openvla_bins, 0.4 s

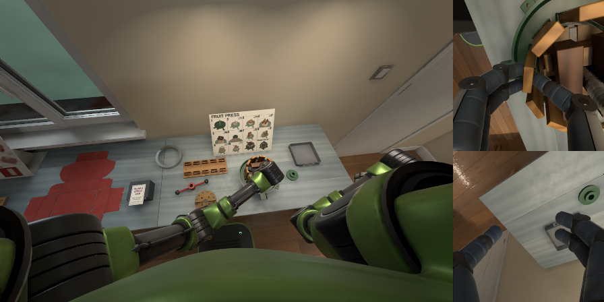R 632 143 676, 5 38 93, -95 -26 15, 65, tips 0 -42 145, 12 41 147, -12 40 147. L 183 162 812, -2 59 81, 19 -79 58, 8, tips 0 12 145, 12 -13 147, -12 -13 147. Base. Head -6 59. Camera 950, 0 -51 -86

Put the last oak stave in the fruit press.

83 122 188 117 96 79 132 128 128 128 128 128 128 128 128 128 128 122 118 128 128 128 36 128 132 128 128 124 128 128 124 128 128 128 128 128 128
